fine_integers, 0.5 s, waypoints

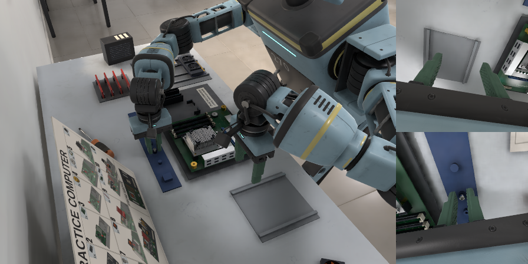R 584 15 29, 0 0 -100, 100 0 0, 17. L 432 293 153, 1 0 -100, 1 -100 0, 67. Base. Camera 739 734 732, -29 -69 -66, -92 40 -2
58430,1525,2937,22178,22223,-68,1718,43232,29251,15325,31414,92,83,6657,0,0,0

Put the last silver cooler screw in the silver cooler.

58368,1592,2737,22237,22212,-67,1718,43222,29250,15330,31349,124,42,6657,-9,-5,0
